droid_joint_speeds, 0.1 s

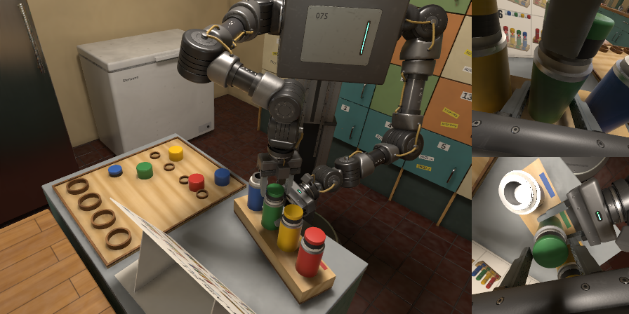R joints 86 22 -107 104 -73 -7 154, 477 -157 952, 0 0 -100, -29 96 0, 61. L joints 19 5 -63 81 -3 -17 21, 476 -156 854, 51 -78 -37, -83 -55 0, 60. Torso joints 854. Base. Camera 1185 -211 1550, -82 -7 -57, -11 99 3

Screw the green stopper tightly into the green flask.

[0.02, 0.00, -0.03, 0.00, 0.03, 0.01, -0.35, 0.45, 0.00, 0.00, 0.00, 0.00, 0.00, 0.00, 0.00, 0.55, 0.000, 0.000, 0.000, 0.00]
